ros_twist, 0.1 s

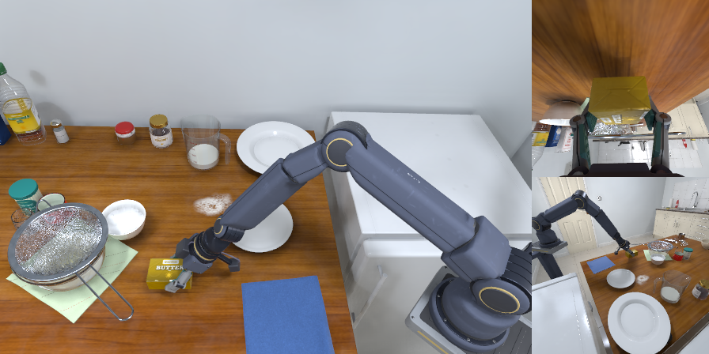R 638 276 67, 41 42 -81, -71 71 0, 62. Camera 219 478 884, 43 -53 -73, -73 -68 6

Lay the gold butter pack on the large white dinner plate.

twist: {linear: {x: 0.000, y: -0.009, z: 0.010}, angular: {x: 0.00, y: 0.00, z: 0.00}}
gripper: {position: 0.052}
